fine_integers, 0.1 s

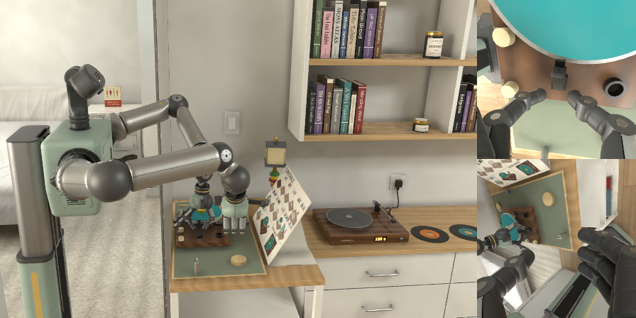R 539 -287 335, 7 61 -79, -9 -78 -61, 50, tips 0 -35 145, 23 33 147, 0 33 147, -23 33 146. L 456 156 92, -8 -2 -100, 100 -1 -8, 23, tips 0 21 144, 23 -100 132, 0 -19 146, -23 -99 132. Base. Camera 367 -1552 954, 13 94 -32, 99 -14 2
53927,-28731,33516,-24761,1470,-522,5032,0,-3533,14496,2303,3290,14664,0,3269,14654,-2303,3322,14640,45646,15617,9176,-21986,-21830,1134,2294,0,2129,14441,2303,-9985,13173,0,-1934,14622,-2303,-9936,13207,0,0,0

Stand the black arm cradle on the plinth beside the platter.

53922,-28650,33537,-24771,1468,-526,5016,0,-3496,14492,2303,3269,14621,0,3256,14658,-2303,3330,14633,45493,16434,9323,-22525,-22270,2298,2393,0,2193,14433,2303,-10258,12939,0,-1982,14618,-2303,-10236,13006,-11,21,1
